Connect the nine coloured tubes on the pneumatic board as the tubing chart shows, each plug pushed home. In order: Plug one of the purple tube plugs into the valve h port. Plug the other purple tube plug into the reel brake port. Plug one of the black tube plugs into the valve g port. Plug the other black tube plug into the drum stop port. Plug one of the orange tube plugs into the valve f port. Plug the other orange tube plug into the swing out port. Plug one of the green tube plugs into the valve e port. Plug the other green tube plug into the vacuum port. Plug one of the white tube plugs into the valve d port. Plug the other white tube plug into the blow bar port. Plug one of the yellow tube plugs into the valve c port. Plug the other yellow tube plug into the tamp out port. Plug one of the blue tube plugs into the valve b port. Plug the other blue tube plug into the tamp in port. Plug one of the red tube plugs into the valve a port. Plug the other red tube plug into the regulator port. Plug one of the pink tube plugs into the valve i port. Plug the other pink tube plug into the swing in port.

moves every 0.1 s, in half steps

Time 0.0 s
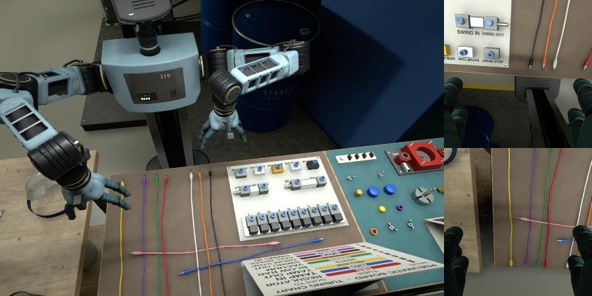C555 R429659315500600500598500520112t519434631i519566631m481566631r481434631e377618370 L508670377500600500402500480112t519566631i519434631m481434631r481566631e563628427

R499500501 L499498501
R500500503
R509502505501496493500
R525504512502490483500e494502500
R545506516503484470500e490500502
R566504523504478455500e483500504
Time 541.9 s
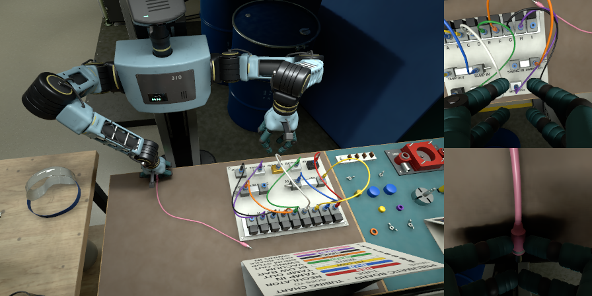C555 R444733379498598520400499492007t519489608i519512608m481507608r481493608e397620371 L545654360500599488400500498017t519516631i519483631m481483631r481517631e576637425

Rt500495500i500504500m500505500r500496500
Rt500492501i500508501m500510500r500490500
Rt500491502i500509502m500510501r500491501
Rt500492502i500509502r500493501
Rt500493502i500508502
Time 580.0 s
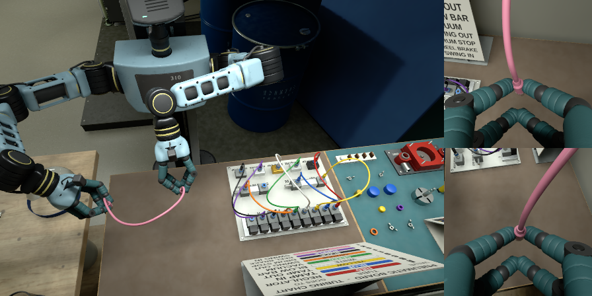C555 R426665316563578497497499400005t519491630i519512631m481505630r481495630e353638381 L479655324519579442404503472005t518511629i519489631m481495630r481505630e535615398

R435438467499518475500 L458512418479482500500
R452454478499514483500t500521488i500465476 L469508439482486499500
R474472490500508489500 L483504465
R490486496
Lt500481490i500530481m500528480r500472480
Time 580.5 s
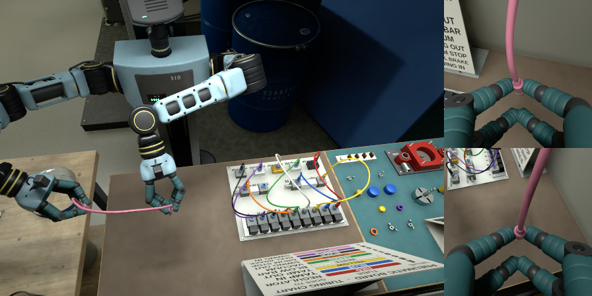C555 R418657312571570492489500401005t519491630i519512631m481505630r481495630e350640384 L474657314525573437407501465005t518511629i519489631m481495630r481505630e523617393

Lt500487494i500522489m500520488r500480488
Lt500492497i500515493m500514493r500487493
hold
Lr500486493
hold
R506498505 L504498504
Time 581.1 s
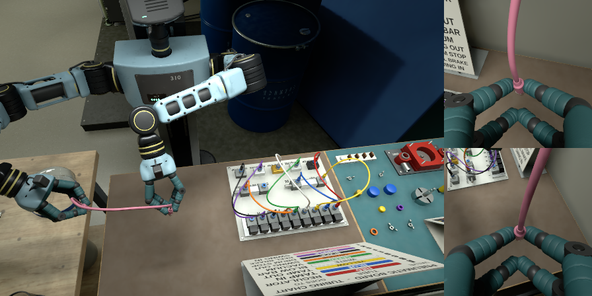C555 R418657312571570492489500401005t519491630i519512631m481505630r481495630e350640384 L473657314524573436406500465007t518512630i519489631m481495630r481506630e523617393

R507498504 L507498504
hold
R504498504
hold
hold
hold
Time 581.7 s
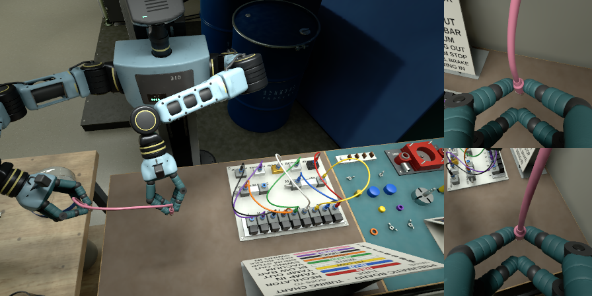C555 R419657312571570492489500401005t519491630i519512631m481505630r481495630e350640384 L474657314524573436406500465007t518512630i519489631m481495630r481506630e524617393

B499502500
B496510500
B490523500
B485537500
B480548500
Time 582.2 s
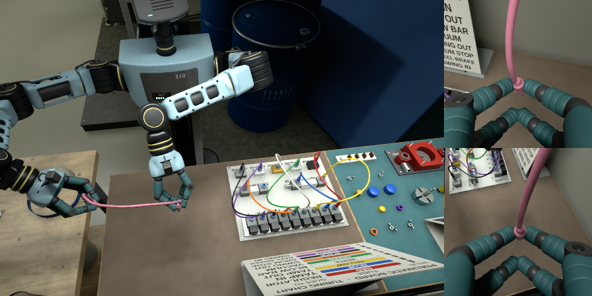C555 R426658316571570492489500401005t519491630i519512631m481505630r481495630e357640389 L481657318525573436406501465007t518512630i519489631m481495630r481506630e532617398

B477555500
B476558500
B477556500
B479551500
B483542500
